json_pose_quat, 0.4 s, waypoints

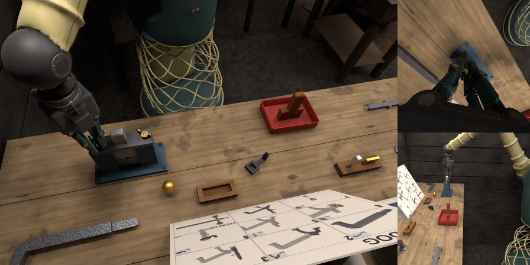R 695 -490 145, 0 0 -100, -35 94 0, 12. Base. Camera 1058 -406 629, -48 25 -84, 43 90 1
{"arm": {"position": [0.695, -0.490, 0.145], "rotation": [0.000, 0.176, -0.984, 0.000], "gripper": 0.012}, "base": [0.000, 0.000, 0.000]}

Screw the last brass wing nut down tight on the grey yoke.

{"arm": {"position": [0.694, -0.491, 0.144], "rotation": [0.002, 0.177, -0.984, 0.002], "gripper": 0.026}}
